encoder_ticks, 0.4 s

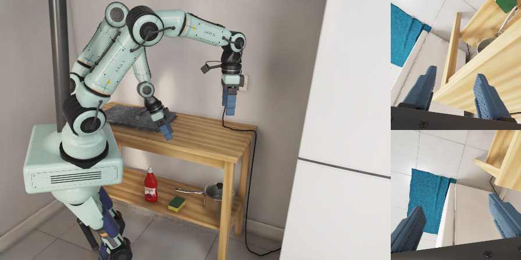R joints -15 25 -14 79 -15 74 26, 452 -212 1046, 0 0 -100, 34 94 0, 94. L joints -43 31 -29 143 13 -15 -20, 320 61 847, 41 -16 -90, 36 93 0, 56. Torso joints 335. Camera -43 -1098 1372, 36 85 -38, 93 -38 3
1872,2327,1892,2947,1878,2891,2344,94,1557,2395,1716,3675,2201,1879,1824,56,335

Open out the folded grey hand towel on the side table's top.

1872,2328,1892,2945,1878,2892,2344,94,1587,2372,1580,3498,2144,2228,1745,56,335
